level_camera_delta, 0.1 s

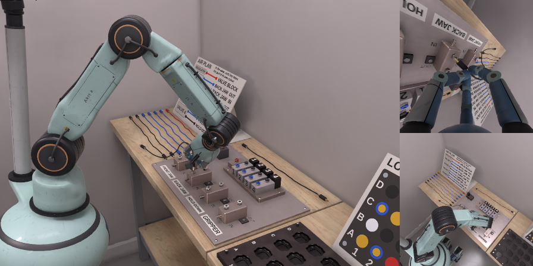R -28 649 1139, -34 71 61, -31 -70 64, 1, tips 0 0 141, 11 7 148, -11 7 148. Camera 755, -1 44 90, 100 2 0

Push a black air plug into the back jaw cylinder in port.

R501508500504500502499t500496503i498499499m502499499
